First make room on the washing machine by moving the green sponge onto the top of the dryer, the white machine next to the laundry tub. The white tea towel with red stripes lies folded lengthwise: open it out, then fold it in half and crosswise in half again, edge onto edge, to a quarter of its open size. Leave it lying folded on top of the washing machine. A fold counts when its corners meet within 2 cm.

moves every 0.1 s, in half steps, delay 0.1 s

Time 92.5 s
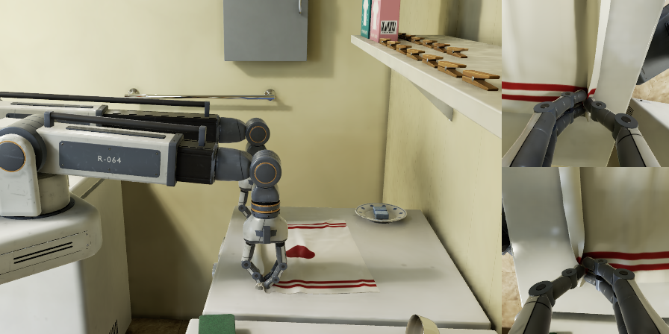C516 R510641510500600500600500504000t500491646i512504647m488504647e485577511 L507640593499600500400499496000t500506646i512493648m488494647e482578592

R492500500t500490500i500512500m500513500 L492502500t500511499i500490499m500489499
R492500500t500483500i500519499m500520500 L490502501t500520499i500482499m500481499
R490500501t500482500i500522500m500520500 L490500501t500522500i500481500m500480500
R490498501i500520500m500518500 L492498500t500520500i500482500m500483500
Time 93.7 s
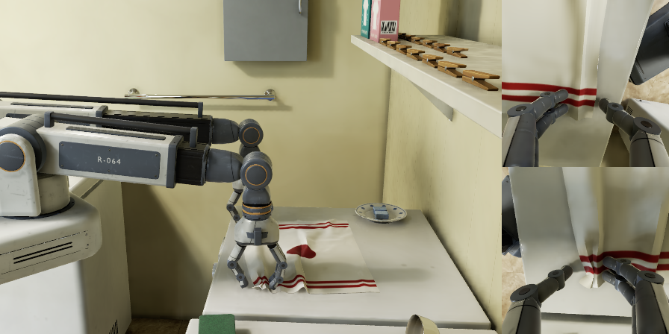C516 R506641510500600500600500504042t500473645i512533646m488532647e481577511 L503641593499600500400499496043t500528645i512468647m488468647e478578591

R498498499i500495500m500495500 L496498499i500505500m500505500
R498486500i500496500m500496500 L498488500i500504500m500504500
R498472500m500496500 L498476500i500504500m500504500
R498462500m500498500 L498466500i500502500m500502500
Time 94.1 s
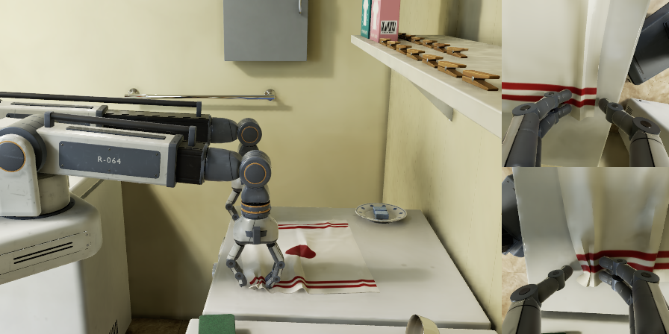C516 R505640510500600500600500504037t500473645i512527646m488527647e480577511 L502639593499600500400499496037t500528646i512473647m488473647e477578591

R498464500 L498468500
R498476500 L498478500
Rm500501500
hold
